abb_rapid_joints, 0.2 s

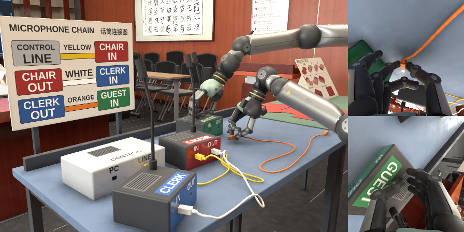R joints 90 7 -101 46 -46 4 99, 805 9 876, 47 34 -82, 68 45 58, 3, tips 0 -10 144, 23 10 147, 0 10 147, -23 10 147. L joints 37 0 -42 84 6 -101 -6, 647 24 811, 40 17 -90, -74 64 -20, 8, tips 0 8 143, 23 -58 147, 0 -19 148, -23 19 112. Torso joints 660. Base. Camera 496 1141 1135, 33 -92 -22, -94 -33 0
T_ROB_R: MoveAbsJ [89.5,6.5,-100.8,46.0,-46.4,3.7,99.2], vmax, fine, tool0;
T_ROB_R: g_MoveTo 2.9;
T_ROB_R: Set_thumb [0.0,-10.4,144.1];
T_ROB_R: Set_index [23.0,9.9,146.8];
T_ROB_R: Set_middle [0.0,10.2,146.9];
T_ROB_R: Set_ring [-23.0,9.9,146.8];
T_ROB_L: MoveAbsJ [37.1,-0.3,-41.6,84.4,5.8,-101.1,-5.5], vmax, fine, tool0;
T_ROB_L: g_MoveTo 8.5;
T_ROB_L: Set_thumb [0.0,7.5,142.8];
T_ROB_L: Set_index [23.0,-58.0,147.1];
T_ROB_L: Set_middle [0.0,-18.7,148.1];
T_ROB_L: Set_ring [-23.0,19.3,112.2];
Set_torso [659.7];
Set_base [0.0,0.0,0.0];

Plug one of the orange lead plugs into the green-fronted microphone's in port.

T_ROB_R: MoveAbsJ [88.9,6.0,-101.1,45.0,-46.2,4.2,98.9], vmax, fine, tool0;
T_ROB_R: g_MoveTo 17.2;
T_ROB_R: Set_thumb [0.0,-24.7,149.2];
T_ROB_R: Set_index [23.0,10.2,146.9];
T_ROB_R: Set_ring [-23.0,10.2,146.9];
T_ROB_L: MoveAbsJ [38.2,-0.6,-40.8,85.5,5.5,-103.3,-6.1], vmax, fine, tool0;
T_ROB_L: g_MoveTo 0.0;
T_ROB_L: Set_thumb [0.0,1.5,138.8];
T_ROB_L: Set_index [23.0,-57.6,147.1];
T_ROB_L: Set_middle [0.0,-9.8,145.3];
T_ROB_L: Set_ring [-23.0,19.0,111.9];
Set_base [0.1,0.0,0.0];
